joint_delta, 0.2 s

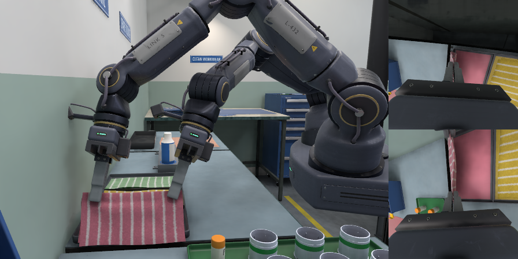R joints -45 82 27 55 -48 40 62, 402 396 82, 18 47 -87, 37 -85 -38, 2. L joints -5 48 -35 79 -23 46 19, 537 451 81, 0 41 -91, 37 -85 -38, 2. Torso joints 506. Base. Camera 213 890 291, 29 -94 -16, -96 -29 0

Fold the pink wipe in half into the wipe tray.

R511497493522496479504501 L496515500498501494512498 B500500500
